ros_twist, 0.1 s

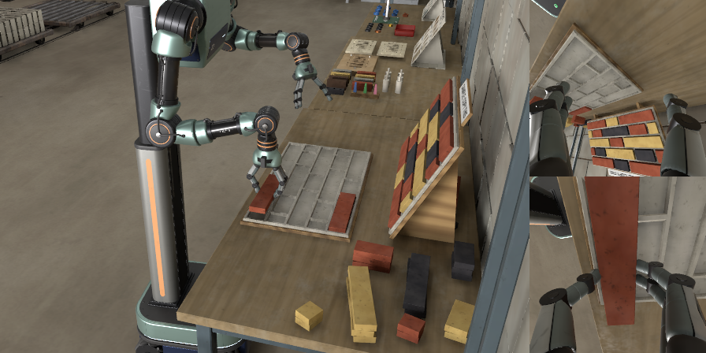R 335 -255 928, 1 0 -100, 99 -12 1, 44, tips 0 -30 144, 12 30 146, -12 30 146. L 422 271 1033, 35 -40 -85, 74 67 0, 126, tips 0 75 145, 12 -74 147, -12 -74 147. Base. Camera 591 -1727 1791, -16 86 -48, 98 18 0

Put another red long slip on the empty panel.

right_twist: {linear: {x: -0.011, y: 0.035, z: -0.072}, angular: {x: 0.00, y: 0.00, z: 0.00}}
right_gripper: {position: 0.029}
right_thumb: {thumb_x: 0.000, thumb_y: 0.000, thumb_z: 0.000}
right_index: {index_x: 0.000, index_y: 0.000, index_z: 0.000}
right_middle: {middle_x: 0.000, middle_y: 0.000, middle_z: 0.000}
left_twist: {linear: {x: 0.000, y: 0.000, z: 0.000}, angular: {x: 0.00, y: 0.00, z: 0.00}}
left_gripper: {position: 0.126}
left_thumb: {thumb_x: 0.000, thumb_y: 0.000, thumb_z: 0.000}
left_index: {index_x: 0.000, index_y: 0.000, index_z: 0.000}
left_middle: {middle_x: 0.000, middle_y: 0.000, middle_z: 0.000}
cmd_vel: {linear: {x: 0.000, y: 0.000}, angular: {z: 0.00}}
